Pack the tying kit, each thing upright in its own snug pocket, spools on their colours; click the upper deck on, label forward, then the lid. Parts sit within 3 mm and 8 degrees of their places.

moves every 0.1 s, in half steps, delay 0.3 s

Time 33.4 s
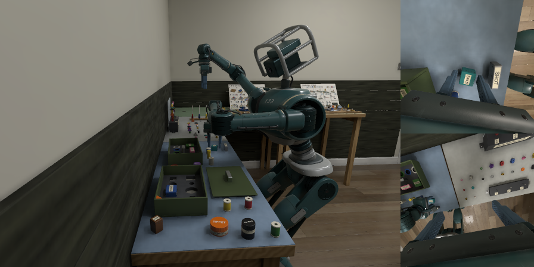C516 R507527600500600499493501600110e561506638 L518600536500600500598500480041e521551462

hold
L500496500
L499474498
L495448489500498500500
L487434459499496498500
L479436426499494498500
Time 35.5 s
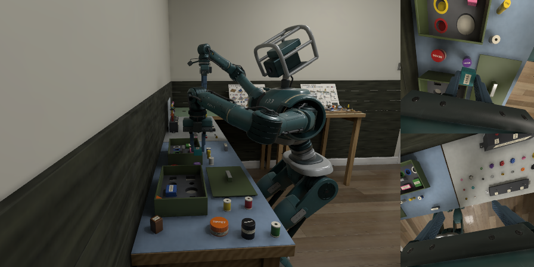C516 R507527600500600499493501600110e561506638 L496579459500600501600500502031e547542407

L494522478
L499512494
hold
hold
hold
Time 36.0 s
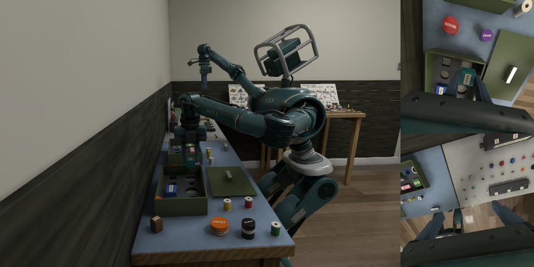C516 R507527600500600499493501600110e561506639 L491583441500600500600500507031e553543402

L500500500
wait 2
L498520501
L498538501
L500544500
L500540500
L500530500
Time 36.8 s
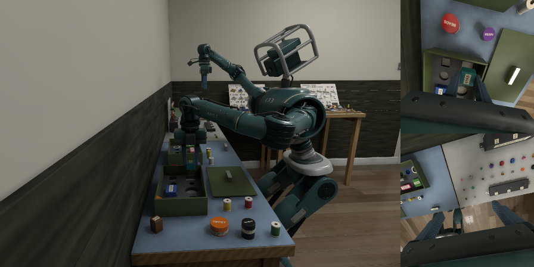C516 R507527600500600499493501600110e561506639 L491586441500600500600500507031e553544402

L500520500
L500512500
L500510500
L500508500
hold
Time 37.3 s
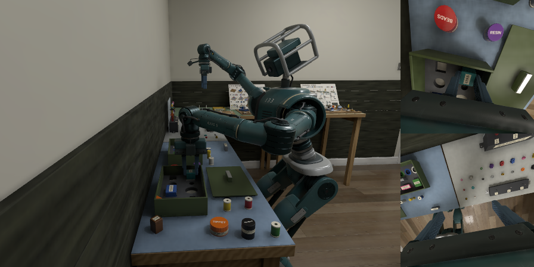C516 R507527600500600499493501600110e561506639 L491594441500600500600500507031e554548402

L500500500
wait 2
L500506500
L500512500500500500515
L500512500500500500507
hold
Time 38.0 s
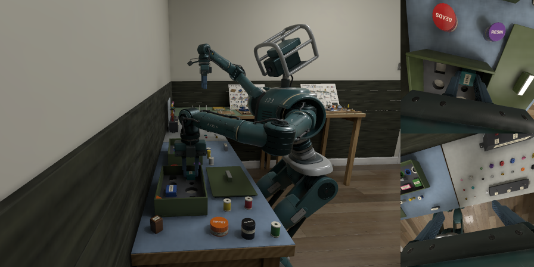C516 R507527600500600499493501600110e561506639 L491595441500600500600500507031e554548402

hold
L500494500
L500470500
L498444504
Re502500499 L485434521500494500500e477470516
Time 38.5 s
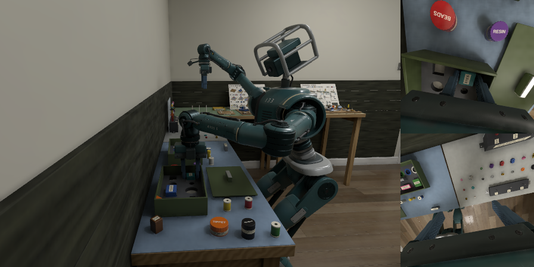C516 R507527600500600499493501600110e561506639 L491597441500600500600500507038e554549402

L469442542500488500515e458468535
L454474563500484500500
L445508578500480500500
L445528578500480500500
L451534570500482500500
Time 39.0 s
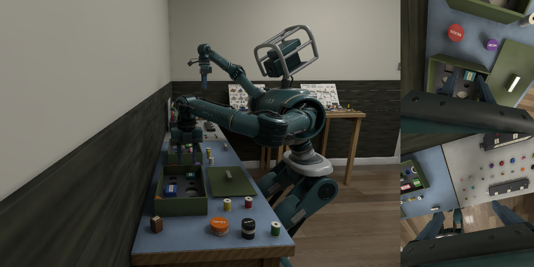C516 R507527600500600499493501600110e561506638 L486584447500600500599500513047e549544405

L464528548500488500500
L479520527500492500500
L491510512
L498504504
hold
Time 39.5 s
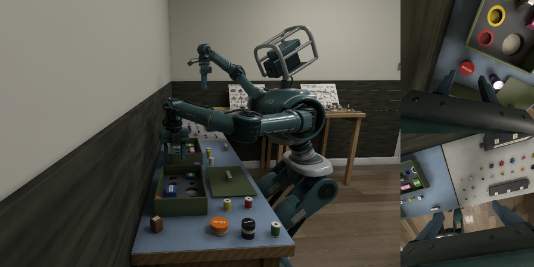C516 R507527600500600499493501600110e561506638 L474590464501600500596499528053e535545421

hold
hold
L500522500
L500542500
L500542500
L500526500501500502500
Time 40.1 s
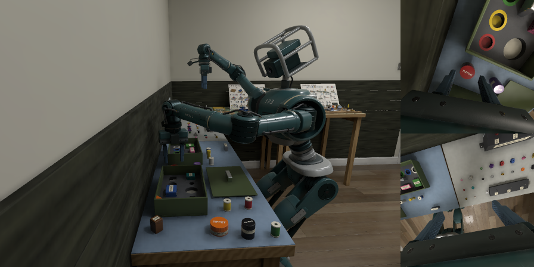C516 R507527600500600499493501600110e561506638 L473592465500600500596499529053e534546423

L500514500
hold
hold
L500500500500500500476
hold
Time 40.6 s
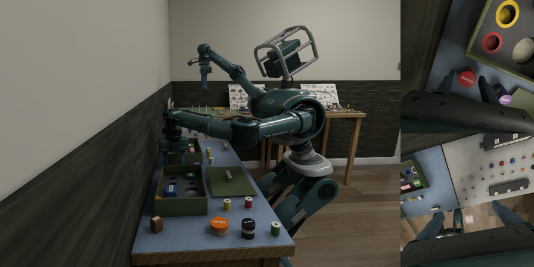C516 R507527600500600499493501600110e561506638 L473600465500600500596500529053e534550422

hold
hold
L500496500
L500474500
L502446496e500470500
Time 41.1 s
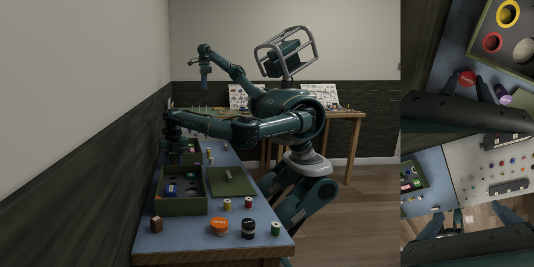C516 R507527600500600499493501600110e561506638 L473600465500600500596500529039e534550422

L510426478500492500500e511460484
Re498500501 L519422454500484500500
L529444428500474500500
L536466410499468498500
L538482402499466498500e557492440
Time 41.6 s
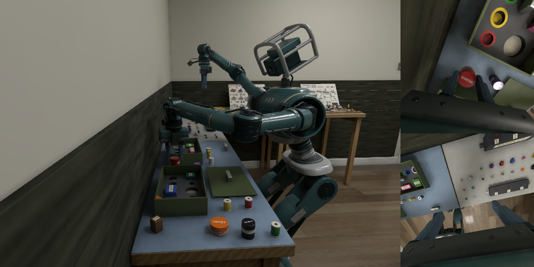C516 R507527600500600499493501600110e561505639 L475587461500600501594500533038e535545421

L538492402500466500500e561494442
L538498402500466500500
L539500403501466497500
L534502414499470498500
L528506431500476500500
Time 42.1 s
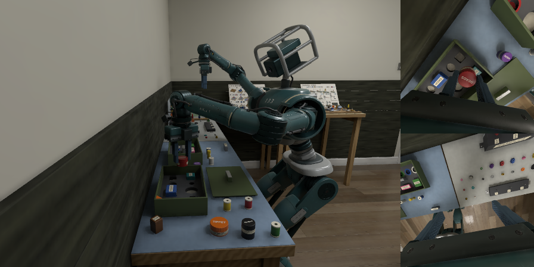C516 R507527600500600499493501600110e561506638 L485580437499600500581500559038e548542406

L518512456500484500500
L509514476500492500500
L503510489
hold
hold
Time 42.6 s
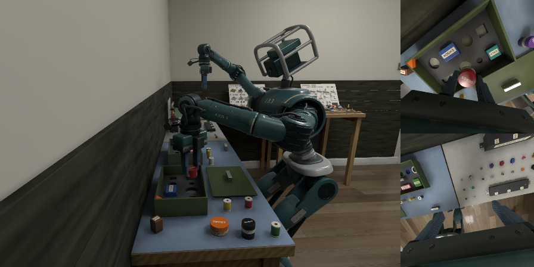C516 R507527600500600499493501600110e561506638 L493582419500600501566500575038e561544397

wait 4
L500518500
L500538500
L500546500
L500540500
L500528500
